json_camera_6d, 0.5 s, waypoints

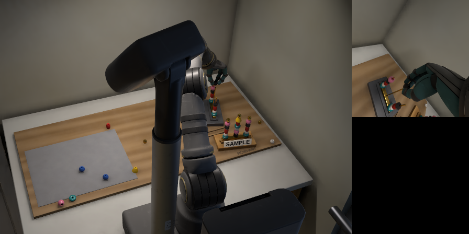R 141 -127 1638, -4 74 67, 87 -30 38, 10, tips 12 28 104, 20 50 105, 5 52 105. Base. Camera 1160, 5 -74 -67
{"arm": {"position": [0.141, -0.127, 1.638], "rotation": [-0.489, -0.596, 0.637, 0.872, -0.304, 0.384], "gripper": 0.010, "thumb": [0.012, 0.028, 0.104], "index": [0.020, 0.050, 0.105], "middle": [0.005, 0.052, 0.105]}, "base": [0.000, 0.000, 0.000]}

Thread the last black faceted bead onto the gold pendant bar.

{"arm": {"position": [0.145, -0.116, 1.647], "rotation": [-0.489, -0.595, 0.637, 0.872, -0.304, 0.385], "gripper": 0.000, "thumb": [0.014, 0.039, 0.100], "index": [0.019, 0.046, 0.103], "middle": [0.005, 0.045, 0.102]}, "base": [0.000, 0.000, 0.000]}
